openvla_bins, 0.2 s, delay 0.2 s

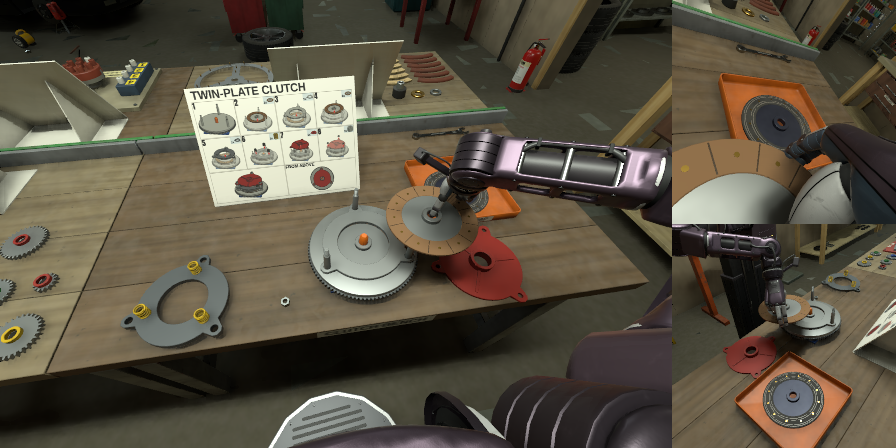R 227 -46 580, -15 59 79, 65 -55 53, 74, tips 13 -2 104, 20 85 105, 5 84 105, -9 36 47, -18 35 43. Base. Head -13 52. Camera 1433, 0 -61 -79

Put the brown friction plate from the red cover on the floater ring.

114 128 128 129 129 130 187 128 128 128 128 128 128 128 128 128 128 128 128 128 128 128 128 128 128 128 128
